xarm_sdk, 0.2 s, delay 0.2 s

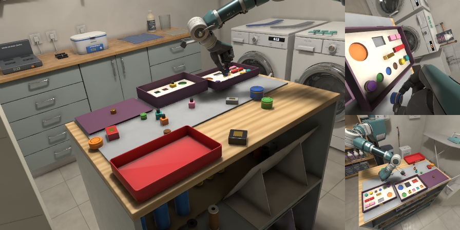R 534 -327 94, -39 5 -92, -10 -99 -1, 10, tips 15 29 124, 15 63 126, 7 45 63, -10 42 56, -22 42 51. Base. Camera 159 695 449, 49 -75 -45, -86 -50 -10
arm.set_servo_cartesian([533.9, -326.6, 94.1, -179.4, 22.8, -5.6])
arm.set_gripper_position(88)
arm.move_thumb(15.1, 29.1, 124.0)
arm.move_index(15.2, 62.8, 125.5)
arm.move_middle(6.8, 45.3, 63.1)
arm.move_ring(-9.8, 42.4, 56.2)
arm.move_little(-22.1, 42.1, 51.2)
base.move(0.0, 0.0, 0.0)

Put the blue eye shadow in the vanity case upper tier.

arm.set_servo_cartesian([542.8, -394.4, 74.8, -180.5, 37.6, -1.0])
arm.set_gripper_position(0)
arm.move_thumb(15.5, 40.3, 121.1)
arm.move_index(16.8, 51.8, 121.5)
arm.move_middle(6.7, 45.3, 63.0)
arm.move_ring(-9.9, 42.6, 56.1)
arm.move_little(-21.8, 42.1, 51.1)
base.move(0.0, 0.1, 0.0)
